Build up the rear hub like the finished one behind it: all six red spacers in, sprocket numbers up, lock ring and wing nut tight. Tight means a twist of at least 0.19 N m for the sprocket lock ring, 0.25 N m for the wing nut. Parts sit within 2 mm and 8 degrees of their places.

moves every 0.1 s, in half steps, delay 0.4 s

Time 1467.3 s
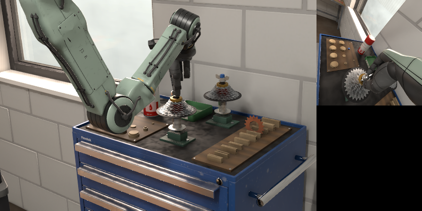C520 R511625641499600500490500600012t519534649i521578650m508553590r487548580e469613559

R500500498500510500500
R498502498500508500500
R498500500500508500500
R498500500500510500500t501501500
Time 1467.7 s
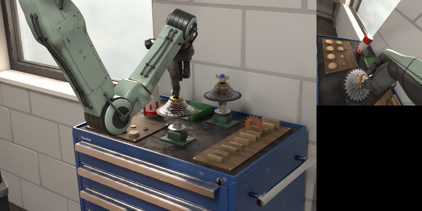C520 R511625641499600501497499600012t519534649i521578650m508553590r487548580e468614558

R498500500500510500500t502501499
R500500500500508500500t502502499
R500500502500508500500
R498498502500510500500t503502500
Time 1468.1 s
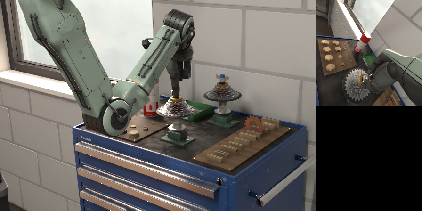C520 R511625641499600500504500600012t518534649i521578650m508553590r487548580e466614557

R498498500500510500500
R498500500500508500500
R498500500500508500500t504503500
R498498500500510500500
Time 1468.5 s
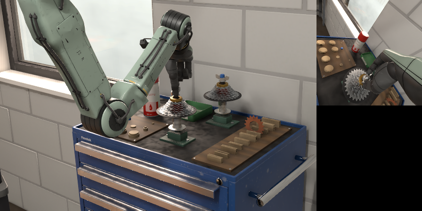C520 R511625641499600500511500599012t518534648i521578650m508553590r487548580e465615557

R498500500500510500500t505503500
R498500500500510500500
R498500500500510500500t506503499i499500499
R498500502500510500500
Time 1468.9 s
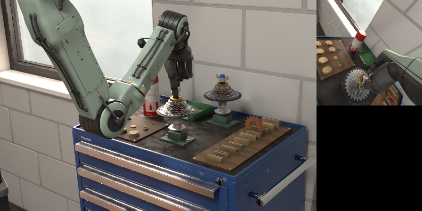C520 R511625641499600501518500598012t517534649i521578650m508553590r487548580e464615556

R498500502500510498500
R498498500500510498500t504503500
R498498500500508500500t502507499i500496499m500500498r500500498
R498498502500510500500t502512498i501490498m500499496r500500496
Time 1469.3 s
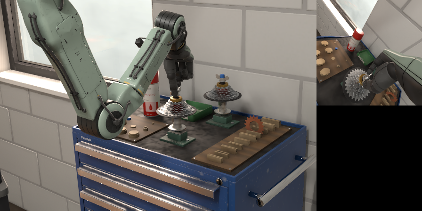C520 R511625641499600501525500597012t518534648i520578650m508553590r487548580e463616556

R498498502500510500500t503515496i502486496
R498498502500510500500t504514497i502489497m500500496r500500496
R500500502500510500500t505508498i501495499m500500496r500500497
R498500502500510500500t505505499i500499500m500500496r500500497
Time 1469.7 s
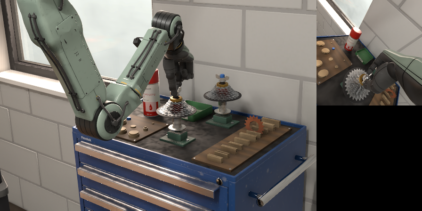C520 R511625641499600500531500595011t517535648i521577649m508553589r487548579e462616556

R498500500500510500500t504504500i499500501m500500496r500501497
R498500500500510500500t505503500i499501501m500500496r500501497
R498500502500510500500t505501500i499502500m500501498r500502499
R500500502500510500500t505500500i499503500m500501501r500501501
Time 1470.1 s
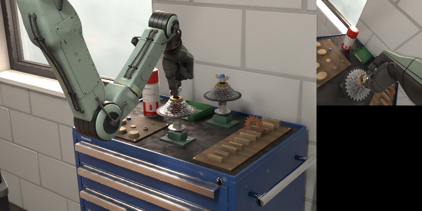C520 R511625641499600500538500593005t515538648i522571648m508552583r487548574e461616556

R500500500500510500500t505500500m500500503r500500503
R500500500500510500500t505500500i499503501m500500504r500499503
R500500500500510498500i499503501m500500504r500499503
R500500500500510498500t505499501i499503501m500500503
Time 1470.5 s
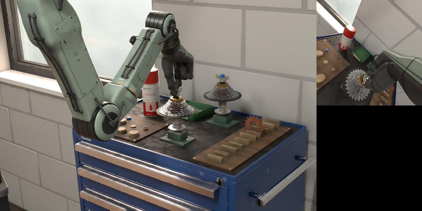C520 R511625641499600501544500590007t514537648i522572649m508553580r487550571e460617555

R500500500500510500500m500500503r500500502
R500500500500510500500r500500502
R500502500500510500500
hold
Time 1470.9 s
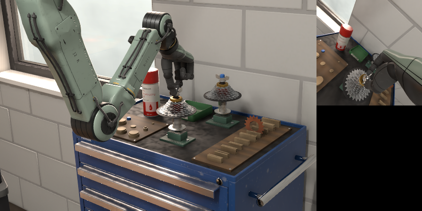C520 R511625641500600501550499587008t514536648i521574649m508553584r487549575e459617555

Rm500500501r500500501
Ri499503500
hold
hold
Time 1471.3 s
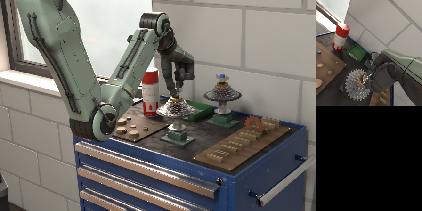C520 R511625641500600501556499583008t514536648i521574649m508553587r487549578e458617555

R500500500500506500500
R500500500500510500500
R500500500500512500500
R502500502500514500500
R500500502500512500500
R500500500500512500500
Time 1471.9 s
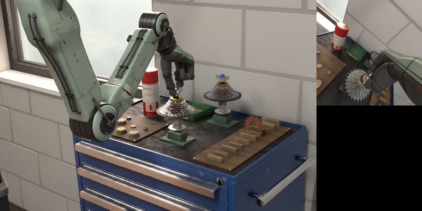C520 R511625641499600501558499582008t514536648i521575649m508553587r487549578e458617555

R500500500500512500500
R500500500500512500500
R500500500500512498500
R500500500500514498500
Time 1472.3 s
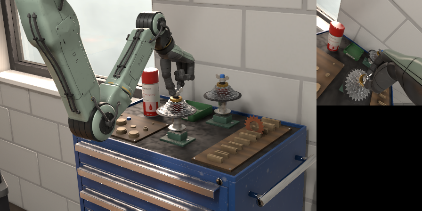C520 R511625641499600501565500576009t514536648i521575649m508553587r487549578e457617556

R500500500500514500500
R500500502500512500500
R500500502500512500500
R500500500500512500500
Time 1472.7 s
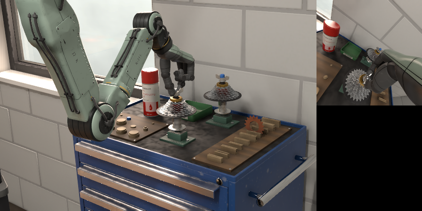C520 R511625641500600501571499571009t514536648i521575649m508553587r487549578e457617556

R500500500498512500500
R498500502498512500500
R498500500500512500500
R500500500500512500500
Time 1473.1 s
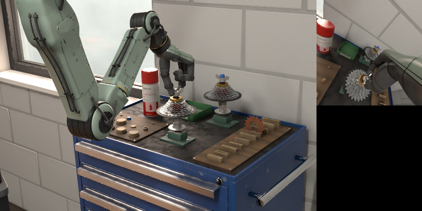C520 R511625641500600501577499564009t514535648i521575649m508553587r487549578e456617557

R500500500500514500500
R498500502500514500500
R498500502500512500500
R498500500500512500500
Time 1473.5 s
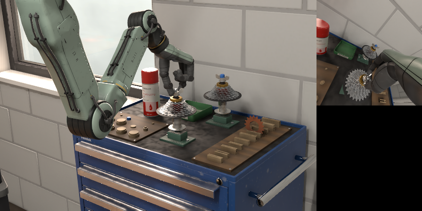C520 R511625641499600501582500557010t513535648i521575649m508553587r487549578e456617558

R500500500500512498500
R500500502500512498500
R500500502500514500500
R500500502500512500500
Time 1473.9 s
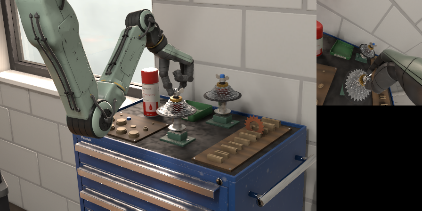C520 R511625641499600501587500550010t513535648i521575649m508553587r487549578e455616559

R500500502500512500500
R500500500500512500500
R500500500498510500500
R500500502498508500500
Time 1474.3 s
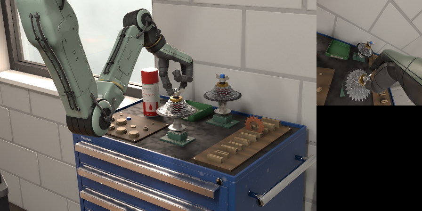C520 R511625641500600501591499542010t513535648i521575649m508553587r487549578e455616560

R500500500500506500500
hold
R500500500500506500500
hold
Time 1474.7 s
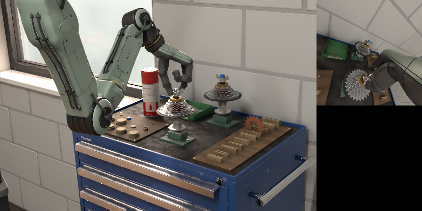C520 R511625641500600501593500535010t512535648i521575649m508553587r487549578e455616561

R498500500500506500500
R500500500500506500500
hold
R500500502500506500500
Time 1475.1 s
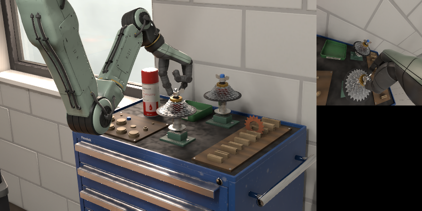C520 R511625641500600501595500533010t512535648i521575649m508553587r487549578e455616562

hold
R498500502500506500500
hold
R500500502498506500500
